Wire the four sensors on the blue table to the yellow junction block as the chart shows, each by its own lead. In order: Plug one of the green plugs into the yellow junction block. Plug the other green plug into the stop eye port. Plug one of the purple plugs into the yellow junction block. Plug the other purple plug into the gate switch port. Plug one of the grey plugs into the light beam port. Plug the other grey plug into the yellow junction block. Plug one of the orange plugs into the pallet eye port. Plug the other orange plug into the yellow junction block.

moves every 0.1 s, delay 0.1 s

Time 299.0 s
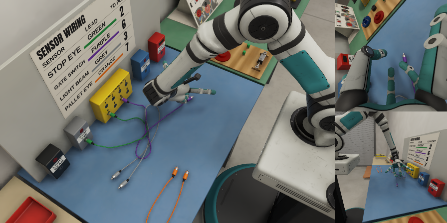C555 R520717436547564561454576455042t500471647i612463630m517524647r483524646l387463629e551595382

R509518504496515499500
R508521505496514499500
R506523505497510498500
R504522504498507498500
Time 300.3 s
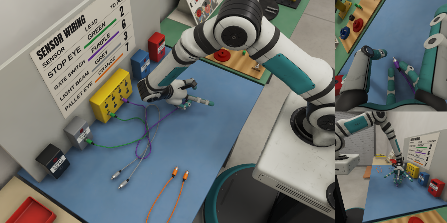C555 R524731437561565546448576460042t500471647i612463630m517524647r483524646l387463629e543608390

R501506499
R501506500t500502500m499499500r500499500
R501505500
R502503501t500505498i499500501m497496498r502497499l502501502
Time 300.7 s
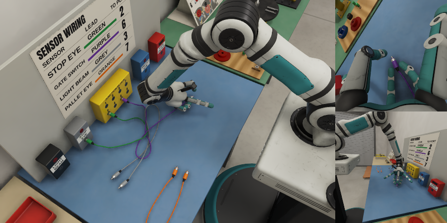C555 R523734437561565546448576460040t500473647i612463630m517523647r483523646l387463629e542610391

R502502501t500502500i501500499m498498500r501499500l501500500
R501502500t500504500m497497500r503497500l500500499
Ri501500499m498498501r502498501l499499499
R501501500t500504501m497497501r502498501
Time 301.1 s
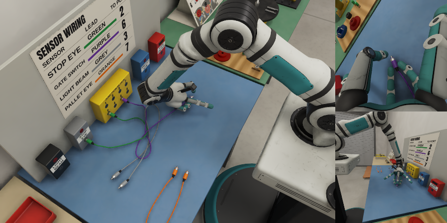C555 R523735437560565546448576460031t500477646i611464631m514519646r485519646l387463629e541610391

R502501501t500504500m497497500r503498500
R502501501t500505500m497496500r503497500
Rt500505500m496496500r500501500
R502501500t500501499m498499499r501500500
